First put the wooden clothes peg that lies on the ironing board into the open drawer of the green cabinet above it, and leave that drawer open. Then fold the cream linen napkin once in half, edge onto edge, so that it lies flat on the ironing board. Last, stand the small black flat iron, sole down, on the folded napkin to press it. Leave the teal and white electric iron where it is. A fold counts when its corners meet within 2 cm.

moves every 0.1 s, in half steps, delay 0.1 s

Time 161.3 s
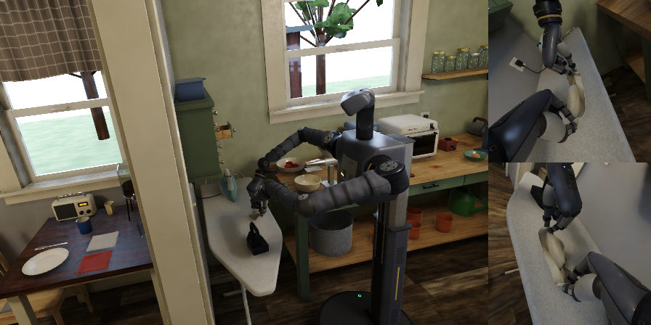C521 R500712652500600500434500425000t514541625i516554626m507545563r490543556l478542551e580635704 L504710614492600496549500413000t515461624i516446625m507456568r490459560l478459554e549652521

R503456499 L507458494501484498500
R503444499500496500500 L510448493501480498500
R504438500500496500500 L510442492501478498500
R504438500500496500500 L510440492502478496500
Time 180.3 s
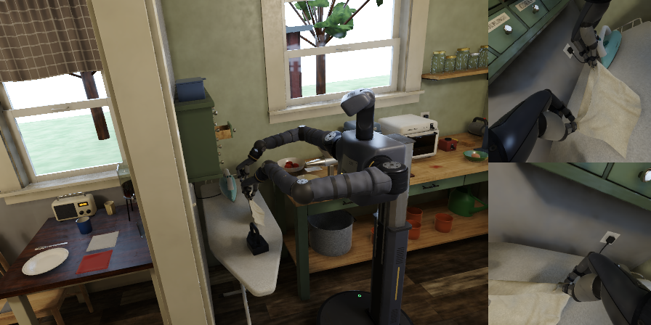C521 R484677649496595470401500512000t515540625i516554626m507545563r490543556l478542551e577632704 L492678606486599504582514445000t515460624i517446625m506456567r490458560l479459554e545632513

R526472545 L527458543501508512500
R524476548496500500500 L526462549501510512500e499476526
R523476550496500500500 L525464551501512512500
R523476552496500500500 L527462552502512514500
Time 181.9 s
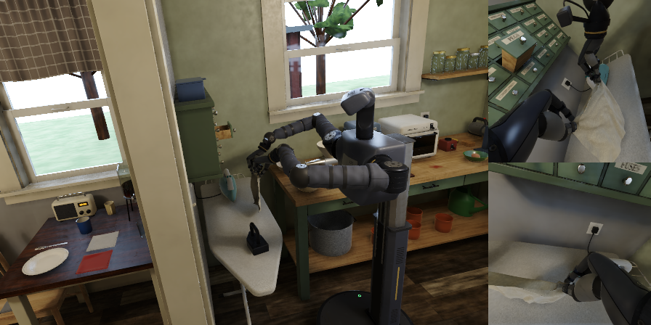C521 R498675672495591459401500512000t515540625i516554626m507545563r490543556l478542551e602617708 L507661630467594510567531433000t515460624i517446625m506456567r490458560l479459554e546623528

R506512468 L502504470500494491500e497498481
R505506460 L502502461500492489500e497498472
R505500460 L504498458499492488500
R505500460 L506498459499492488500
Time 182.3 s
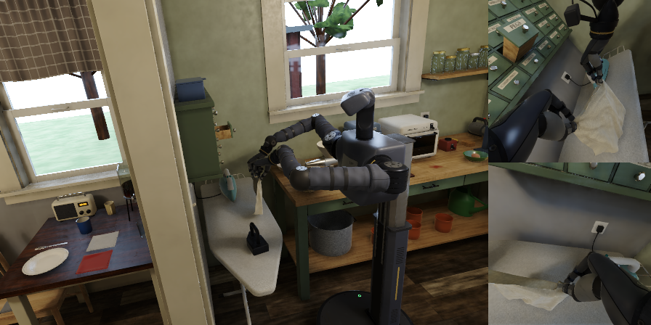C521 R499677665495591459401500513000t515540625i516554626m507545563r490543556l478542551e600618708 L507662624472596508572527436000t515460624i517446625m506456567r490458560l479459554e545624524

R506500459 L505500460499492488500
R506500459 L503500460499490488500
R506500459 L503500460500492489500
R506500459 L503498460500492489500
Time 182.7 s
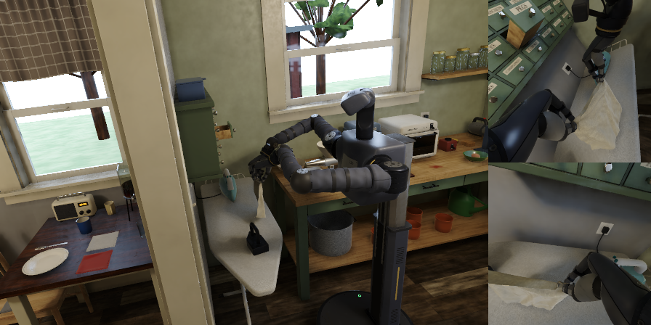C521 R500677656495591459401500513000t515540625i516554626m507545563r490543556l478542551e598618708 L508662615480598506578520441000t515460624i517446625m506456567r490458560l479459554e545624517

R504500458 L503498460499492488500
R504500458 L503500460499492488500e502488470
R504500462 L504500462500492489500e503480469
R505500465 L503498464500492491500e503482473
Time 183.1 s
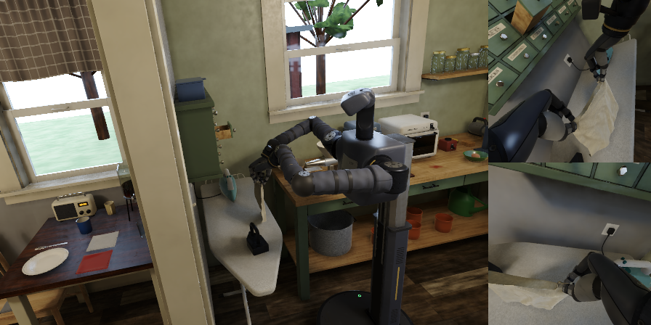C521 R501678647495591459401500512000t515540625i516554626m507545563r490543556l478542551e595621708 L509662606488599505583513446000t515460624i517446625m506456567r490458560l479459554e545623510

R503500473 L503498473499494493500
R504502482 L502500481498496495500
R501500492
L499500497
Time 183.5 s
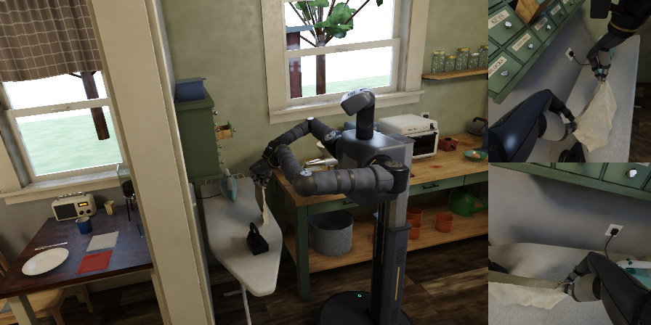C521 R502678642495591459401500512000t515540625i516554626m507545563r490543556l478542551e592622708 L510662601492600504586509449000t515460624i517446625m506456567r490458560l479459554e545621506

hold
hold
hold
hold
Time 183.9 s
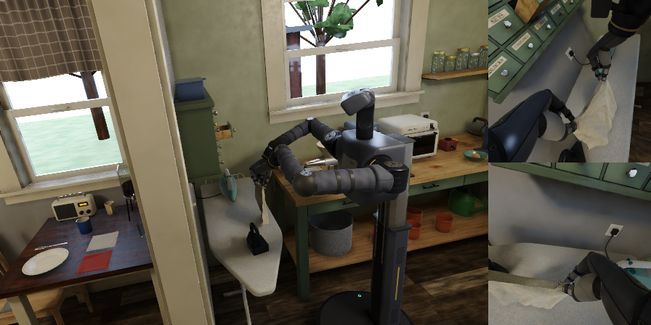C521 R502678642495591459401500512000t515540625i516554626m507545563r490543556l478542551e592622708 L510662601492600504586509449000t515460624i517446625m506456567r490458560l479459554e546621506

hold
hold
hold
hold
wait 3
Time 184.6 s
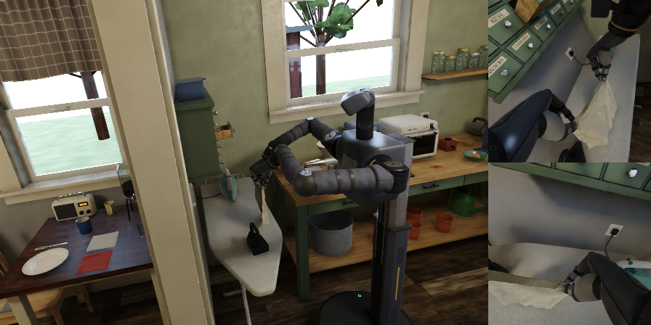C521 R502678642495591459401500512000t515540625i516554626m507545563r490543556l478542551e592622708 L510662601492600504586509449000t515460624i517446625m506456567r490458560l479459554e546621506

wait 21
R497492501501500503500 L497500501502500501500
R493484501501500507500 L493500501503498503500
R487474505504500511500 L487498499504496506500
R479468508507500514500 L481498498505496509500
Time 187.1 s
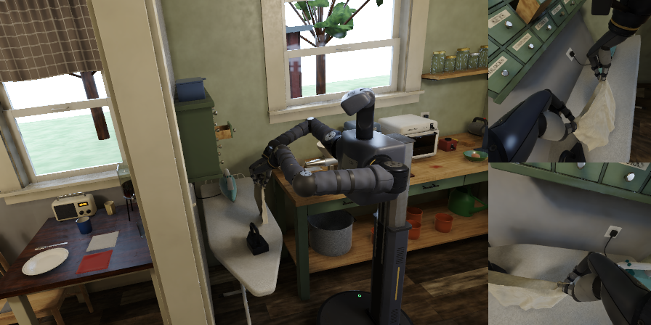C521 R501676642493591459401498512000t515540625i516554626m507545563r490543556l478542551e592622708 L509662601491599505586510450000t515460624i517446625m506456567r490458560l479459554e545621506

R471468507507500519500 L472500498507496514500
R464476501508500521500 L464504497508494517500
R455488497507502523500 L456508495511492520500
R447498496506502525500 L449510492512492523500
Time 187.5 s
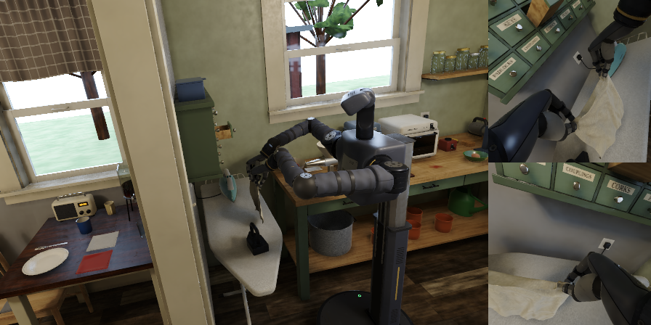C521 R495670644481591464402484512000t515540625i516554626m507545563r490543556l478542551e591623707 L503662601482598509586520453000t515460624i517446625m506456567r490458560l479459554e546623504

R444506492506502527500 L445512491512492523500
R442508492503502528500 L443512490511492525500
R442508492503502528500 L443512490511492525500t501494498i501506498e502530495
R444506492504502526500 L445514491511492525500t501493498i501507498m500500499e502532501
